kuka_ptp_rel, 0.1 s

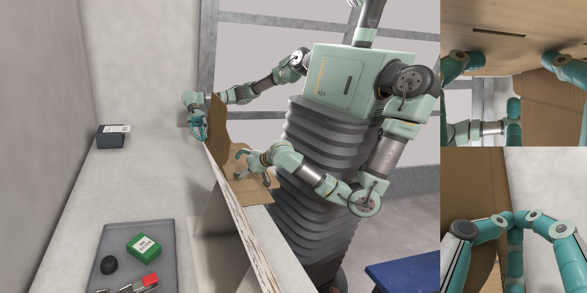R joints 19 51 -11 75 -104 109 -156, 438 -344 89, 8 85 -52, 48 -49 -73, 0, tips 0 -7 146, 7 4 147, -6 5 147. L joints 15 8 -48 111 -162 81 69, 348 -142 31, 12 -77 -63, 82 43 -37, 65, tips 0 40 146, 34 -21 146, -36 -21 147. Torso joints 465. Base. Camera 870 562 549, -45 -77 -44, -88 47 8

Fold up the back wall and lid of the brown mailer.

R: PTP_REL {A1 -1.64, A2 0.37, A3 0.09, A4 5.43, A5 -2.67, A6 -1.74, A7 5.42}
L: GRIP(77.2)
